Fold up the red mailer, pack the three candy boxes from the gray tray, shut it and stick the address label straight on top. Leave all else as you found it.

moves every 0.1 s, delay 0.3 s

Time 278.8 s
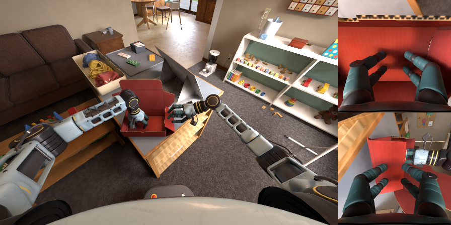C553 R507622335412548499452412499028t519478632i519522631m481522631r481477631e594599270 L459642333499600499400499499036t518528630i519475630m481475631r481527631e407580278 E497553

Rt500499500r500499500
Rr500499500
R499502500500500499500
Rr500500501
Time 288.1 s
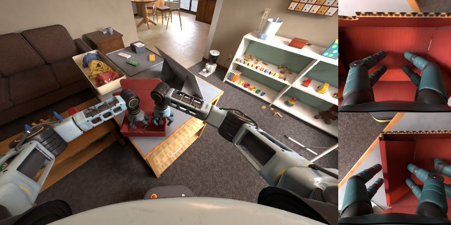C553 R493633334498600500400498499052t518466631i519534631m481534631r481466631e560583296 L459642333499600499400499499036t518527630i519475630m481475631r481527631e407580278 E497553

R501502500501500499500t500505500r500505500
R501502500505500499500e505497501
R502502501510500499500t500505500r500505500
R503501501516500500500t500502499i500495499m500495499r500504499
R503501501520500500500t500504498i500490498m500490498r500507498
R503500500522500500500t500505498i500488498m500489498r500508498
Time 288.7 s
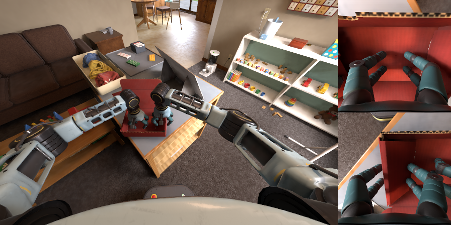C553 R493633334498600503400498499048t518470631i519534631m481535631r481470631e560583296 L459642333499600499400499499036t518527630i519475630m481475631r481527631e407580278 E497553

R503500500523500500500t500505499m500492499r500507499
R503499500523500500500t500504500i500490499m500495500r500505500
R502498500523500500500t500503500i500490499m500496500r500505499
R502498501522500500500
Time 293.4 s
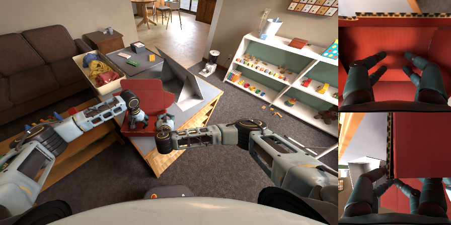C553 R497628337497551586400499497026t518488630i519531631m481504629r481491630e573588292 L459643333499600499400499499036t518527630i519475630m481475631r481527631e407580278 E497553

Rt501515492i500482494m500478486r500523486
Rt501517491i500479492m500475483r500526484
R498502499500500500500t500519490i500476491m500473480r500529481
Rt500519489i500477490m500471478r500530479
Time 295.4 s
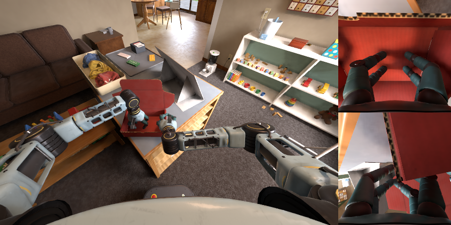C553 R498628337488549586402480498008t518494628i519518629m481502629r481493630e579589289 L459643332499600499400499499036t518528630i519476630m481475631r481527631e407580277 E497553

R493500499500501487500
R493501499500503488500
R494503499
R495506499
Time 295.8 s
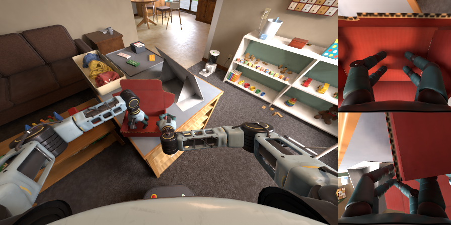C553 R498628337491549586401486498008t518494628i519518629m481502629r481493630e578589289 L459643332499600499400499499036t518528630i519476630m481475631r481527631e407580277 E497553

R496508499t500518489
R496509499499500500500
R496511499
R496512499i500476488
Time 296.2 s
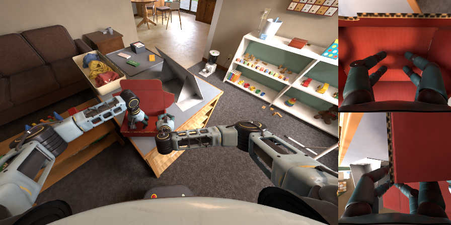C553 R497628337497549587400495500008t519494628i519518628m481502629r481493630e573589291 L458643333499600499400499499036t518528631i519476630m481475631r481527631e407580278 E497553

R496512499
hold
hold
R497512499
hold
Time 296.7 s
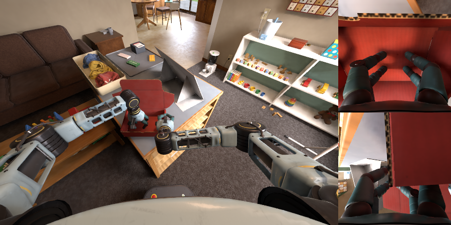C553 R497628337497550587400494500008t518493628i519517628m481502629r481493630e572589291 L458643333499600499400499499036t518528631i519476630m481475631r481527631e407580278 E497553

hold
R498507499499501501500t501517491i500480491m500473481r500528482e499499502
R500503499499502503500t501515492i500483493m500475483r500526484
R502501499500505508500t501514494i500485494m500477485r500524486
R503502499500507512500t501513494i500486495m500478486r500522487
R502504499500506511500t501512495i500487495m500479487r500522488
R501506499t500511495m500480488r500521488
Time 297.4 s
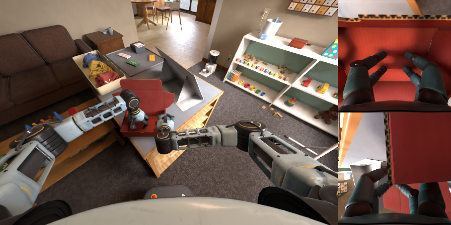C553 R497628337498550586400493501008t518493628i519517628m481503629r481493630e573589291 L459642333499600499400499499036t518528631i519476630m481475631r481527631e407580278 E497553

R500508499t500510495i500487495
R499509500r500520489
R499511500
R499512500
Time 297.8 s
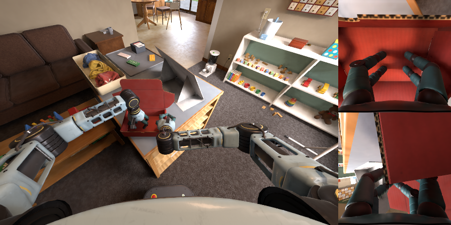C553 R498628337497550587402482507009t518494629i519518629m481503629r481493630e574590290 L459642333499600499400499499036t518528630i519475630m481475631r481527631e407580278 E497553

Rt502509496i500488496m500481489
Rr500519489
hold
hold
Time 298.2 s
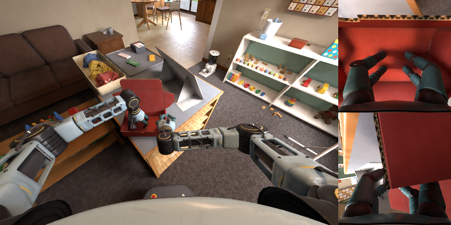C553 R498629337497550587402481508009t517494628i519519628m481503629r481493630e574591290 L459642333499600499400499499036t518528631i519475630m481475631r481527631e407580278 E497553

R498505500499497495500
R498501500499494489500
R497500501500491484500
R496500502500490481500
R495500502500489480500t500510495i500487496m500480489r500520489
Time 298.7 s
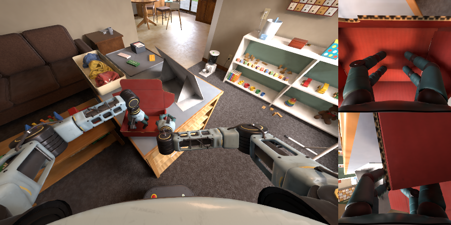C553 R498629337497550587402482507009t518494629i519520628m481503629r481493630e575591290 L459642333499600499400499499036t518528631i519475630m481475631r481527631e407580278 E497553

R496502501500490481500
R497505501500492487500e495491507
R498508501
R499510500
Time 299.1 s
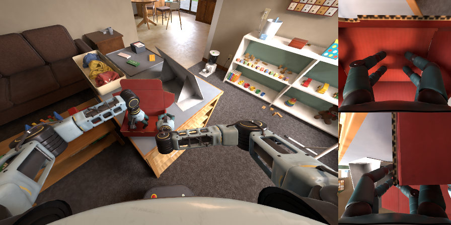C553 R497628337497550586400501496010t519494629i519520629m481503630r481493630e573588292 L459642333499600499400499499036t519528630i519475630m481475631r481527631e407580278 E497553

R499511500
R499512501
R500513501
R500512501499500499500
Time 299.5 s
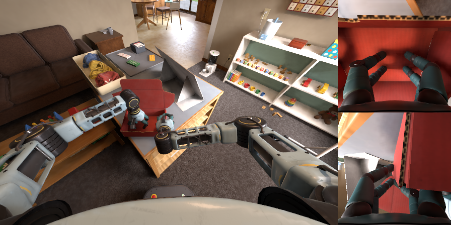C553 R497628337497550587401512490010t519493629i519520629m481503630r481492630e572586294 L459642333499600499400499499036t519527631i519475630m481474631r481527631e407580278 E497553

hold
hold
R500509501 L500504501m500498500r500501500
R500506501 L500500501t500507501i500491501m500492501r500507501
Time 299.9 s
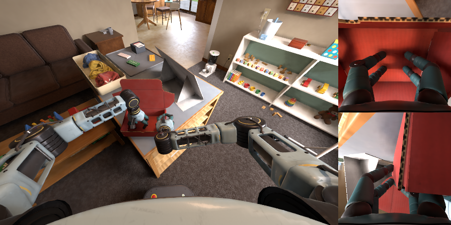C553 R497629338497550587401512490011t518493629i519520629m481503630r481492630e572586294 L459642333499600499400499499036t519527631i519475630m481474631r481527631e407580278 E497553

R500503500 L503499504t500519502i500479502m500480502r500519502
R500501498 L506499506t500525500i500473500m500474500r500526500
L511500510t500520499i500478499m500478499r500522499
L514499514i500485499
L517499517500500500500i500493499
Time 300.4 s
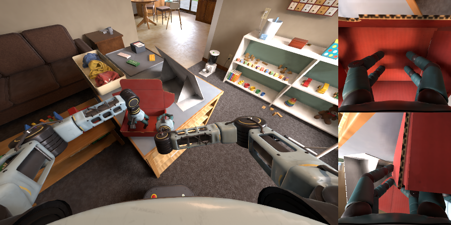C553 R497628337497551586401512490011t518493629i519520629m481503630r481492630e572586293 L459642332499600499400499499052t519535632i519467632m481467632r481533632e407580278 E497553

L518499516
L515500514
L512500511
L507500507
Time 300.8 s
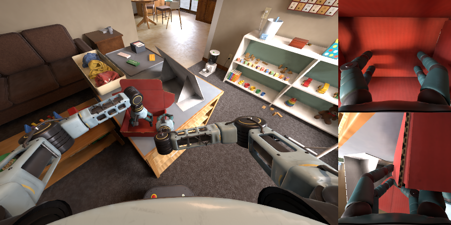C553 R497628336497551586401512490011t518493629i519520629m481503630r481492630e572586292 L463641336499600499400499499093t519555631i519445631m481446631r481554631e412580280 E497553

Li500501500
hold
hold
L499505500t500506500i500494500m500494500r500506500
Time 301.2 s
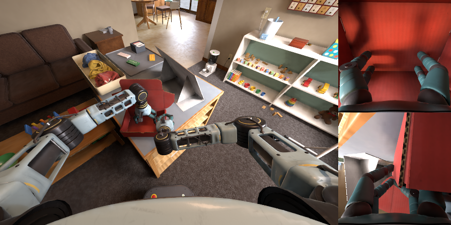C553 R497628336497551586401512490011t518493629i519521629m481503630r481492630e572586292 L467641341499600498400499499094t519555631i519444631m481445631r481555631e418580284 E497553

L498510500t500518496i500482496m500482496r500517496
L498512501t500528488i500471488m500471488r500528488
L499511501t500530484i500467482m500466482r500533482
Rt500510496i501485495 L500509500t500522486r500525485
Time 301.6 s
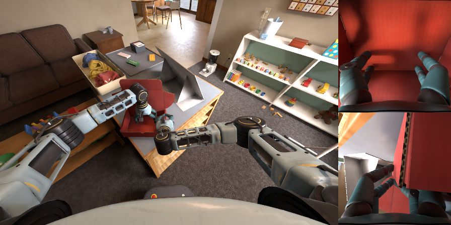C553 R497628336497551586401512490011t518493629i519521629m481503630r481492630e572586292 L467642341499600499400499499100t519559631i519442631m481442631r481558631e418580284 E497553

L501507499
L504505499i500494495m500493494
L508503499i500494495m500494494
L511501500t500501499i500494495m500494494
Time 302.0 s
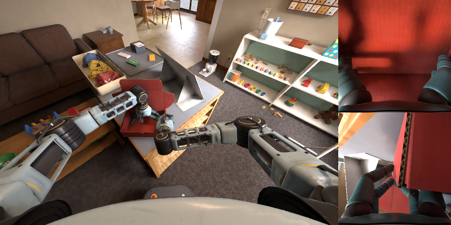C553 R497628336497551586401512490011t518493629i519520629m481503630r481492630e572586292 L467645342499600499400499499112t518592615i519410617m481410617r481591615e419581284 E497553

Rt500512494i501488495 L512500500i500494495m500494494
L512500500i500493494m500494493
Ri501490496 L511500499i500493493m500494493
Ri501491497 L508500499i500493492m500494493
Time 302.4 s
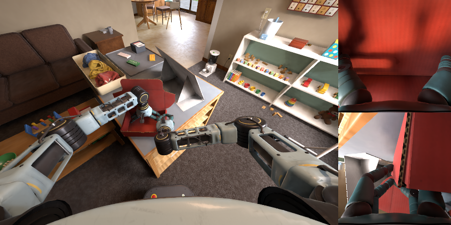C553 R497628336498551586401513490009t519492629i519518629m481503630r481492630e573586293 L468646342500600498400500499112t518593614i519409616m481408615r481595613e420581284 E497553

Rt500508497i501494498m500482490r500518491 Li500495495m500496496
Rt500509497i501492498m500480489r500520490 Lm500497497
R499501499t500510496i501491497m500479488r500521489 Li500494493m500497498
Ri501491497 Li500493492
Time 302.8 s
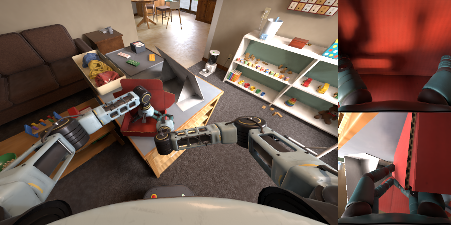C553 R497629336498551586401513490005t518495628i519516628m481503630r481492630e572586292 L471645342499600499400499499112t518593614i519408615m481408615r481595613e421581284 E497553

Rt500510495i501491497m500480488 Li500493492
R499502500i501491497 Li500492491m500498498
R499504501i501491497 L503501499
R499506501i501491497 L503502499i500492491m500498497
R499508501i502491497 Li500492490m500498497
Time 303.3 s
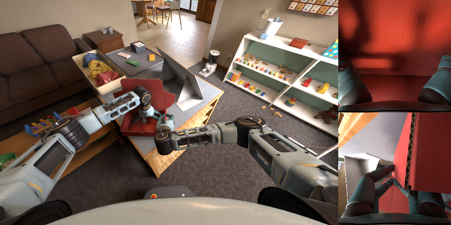C553 R497628336498551586401513490005t518495629i519516628m481502630r481492630e572586292 L471645342499600499400499499112t518593614i519408615m481407614r481595613e422581285 E497553

R499509501i502491497 Li500492490
R499510501i502491497 L504503499i500492489m500498497
R499510501i502492497 Li500492489
R499510501i500491496 Li500491488m500497497
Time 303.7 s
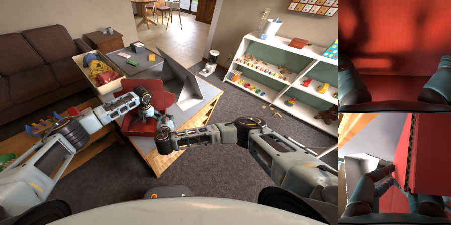C553 R497629336498550586401513490005t518495629i519516628m481502630r481492630e572586293 L470646342499600499400499499112t518593614i519407615m481406613r481595613e422581285 E497553

R499511501 Li500491488m500497497
Li500491487
Li500491487
Li500491486
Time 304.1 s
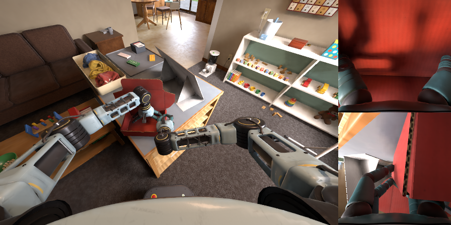C553 R497630337498550587401513490004t518494629i519515628m481502630r481492631e572587293 L470646343500600499400500499112t518593614i519407615m481409615r481595613e422582285 E497553

Li500490484
Ri500492497 Li500489483
Li500489482
Li500489483
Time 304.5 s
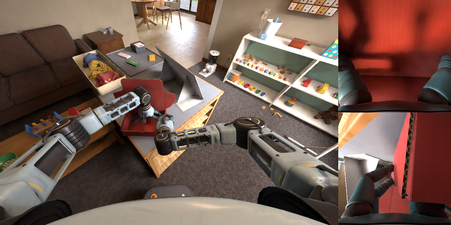C553 R497630337498550587401513490005t518494629i519514628m481502630r481492631e572587293 L470646343499600499400499499112t518593614i519407614m481409615r481595613e422582285 E497553

R500509501t500508496i500494498m500485492r500517492 L504500499i500489483
R500506501t500503499i500498500m500495498r500506498 L502500499i500489483
R500502500t500499500i500501500m500501500r500499500 L499499498i500489483
R500498500499502502500t500497500i500503500m500504500r500497499 L496497498i500490483
R500495500499503505500t500496500i500505500m500506500r500496499 L495495497i500491484m500496497
R501492499500504507500t500484501i500517502m500526501r500486499 L495495498i500493487
R502493498500504508500t501481501i500514503m500522501r500487500 L496496498i500495489m500498498
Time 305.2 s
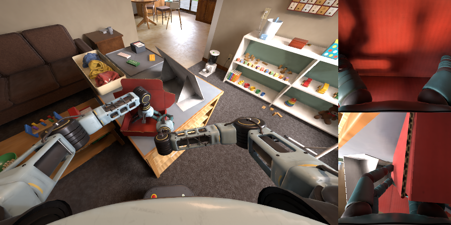C553 R497630336497550586401513490008t518492629i519515628m481501629r481488632e572586292 L470646342499600499400499499112t518593614i519404612m481409615r481595613e422581285 E497553

R502496498t501486501i500508502 L497498498i500499496
R501499499500502503500t500496500i500499501m500507500r500495500 L499499499i500503503
Li500505505
Rt500502500 Lm500499499
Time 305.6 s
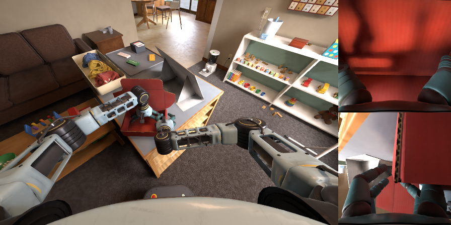C553 R497627336497551586400505494038t518474631i519528630m481522631r481477631e573587292 L468645341499600499400499499112t518593614i519400607m481405613r481595613e419581284 E497553

hold
hold
hold
hold
L500501499
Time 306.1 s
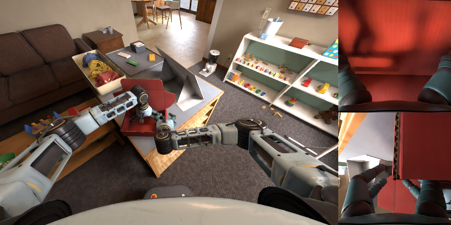C553 R497627336498551586400504495036t519474631i519526631m481526631r481474631e573587291 L468644341499600499400499499112t518593614i519407614m481407614r481595613e419581283 E497553

hold
R500500498
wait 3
R500494495 L501494496t500493505i500507505m500507505r500493505
R500486490 L501487493t500487509i500513509m500513509r500486509
R501475484e502492505 L501477489t500487509i500513509m500513509
R502469480 L499469486t500499501i500501501m500501501r500497502
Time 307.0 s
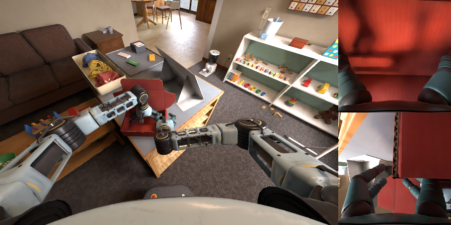C553 R497627336498551586400504495036t519474631i519526631m481526631r481474631e573587291 L468644341499600499400499499112t518593614i519407614m481407614r481595613e419581283 E497553

R506467480496500500500 L496463485t500496502i500507504m500507504r500494504
R510469483491500500500 L493459485t500499500i500502500m500502500r500495503e483483499
R513472486485500500500 L491459485t500498500i500502500m500502500r500496502
R515475489481501500500 L489460485t500498501i500502501m500502501r500498501
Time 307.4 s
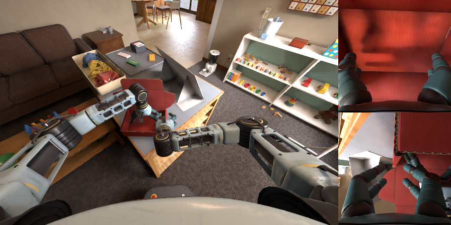C553 R497620332497551586400504495036t519474631i519526631m481526631r481474631e573585292 L468638338499600499400499499112t519582622i519418622m481417622r481583621e416579283 E497553

R517480488478501500500 L489466484500500500500r500499501
R519486487477500500500 L488471482501499500500
R522492485478500500500 L489477478503499501500
R525496484479500500500 L490481473505498501500
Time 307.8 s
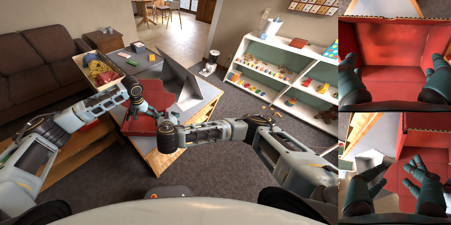C553 R501611327497562578400503494036t519474631i519526631m481526631r481474631e577583293 L465625334499600500400499499112t519580622i519420622m481420622r481579623e410575282 E497553

R529498483481500500500 L493484468506498501500
R533500482481500500500e531489493 L496485464506498500500
R538501482481500500500e537482491 L498487459506498500500
R542501482481500500500 L500488455507498500500
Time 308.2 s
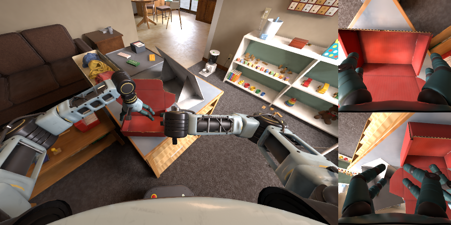C553 R507607322497580560400501493036t519474631i519526631m481526631r481474631e583581292 L462616327499600503400499498112t519578624i519422624m481422623r481578624e403572278 E497553

R546501480480500500500 L501491451507498500500
R548501480481500500500 L503493449506498500500
R544501482483500500500 L503496454505499500500
R536501485487500500500 L503498462504499501500
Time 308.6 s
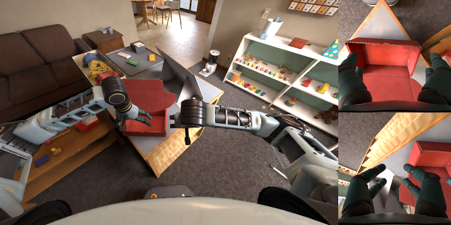C553 R519608316497591542400500493036t519474631i519526631m481526631r481474631e594577289 L461611315499599511400499496112t519578624i519422624m481422624r481578624e396571272 E497553

R522502491 L502500476
R511502495
R503501498498501499500
R501501499
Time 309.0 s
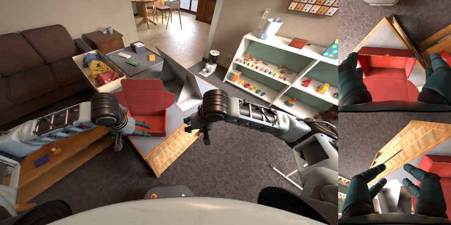C553 R533608310496597524400498492036t519474631i519526631m481526631r481474631e607574281 L461609301498598519400499494112t519578624i519422624m481422624r481578624e391571266 E497553

hold
hold
L495501508498500500500t500488507i500512507m500512507r500487507
L490502518497501500500
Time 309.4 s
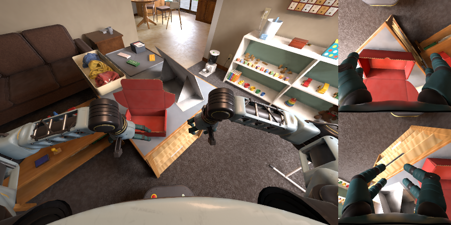C553 R536608309497598520400498493036t519474631i519526631m481526631r481474631e609573279 L462609298497598520400499493112t519578624i519422624m481422624r481578624e391571266 E497553

L483504531494502500500t500488506i500512506m500512506r500487506
L479507540493503499500t500489503i500511503m500511503r500489503
L478510545492503499500t500487501i500510501m500510501r500487501
L478512545492503500500t500488500i500513500m500513500r500487500
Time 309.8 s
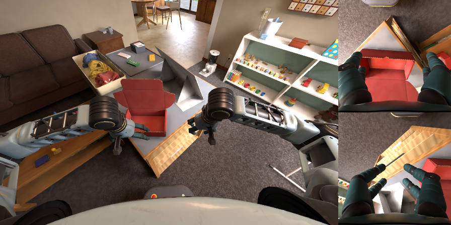C553 R536608309497598520400498493036t519474631i519526631m481526631r481474631e609573279 L460609300497598518400499494112t519570629i519429628m481429628r481570629e391571266 E497553

L481514544492503500500t500489500i500512500m500512500r500489500
L484517542492503500500t500489500i500512500m500512500r500489500
L487521540493503500500t500489500i500512500m500513500r500488500
L489524537495502500500t500489500i500512500m500512500r500489500
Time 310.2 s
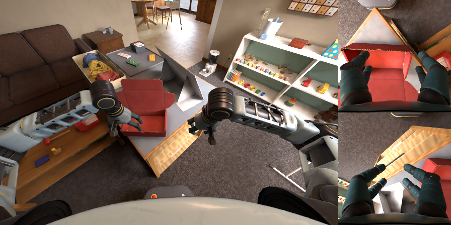C553 R536608309497598520400498493036t519474631i519526631m481526631r481474631e609573279 L453612313499600508400499497096t519555631i519442631m481442631r481556631e391570267 E497553

L492525530t500489500i500512500m500512500r500489500
L495523522t500489500i500512500m500512500r500489500
L498516512t500490500i500512500m500512500r500488500
Lt500495500i500505500m500505500r500495500
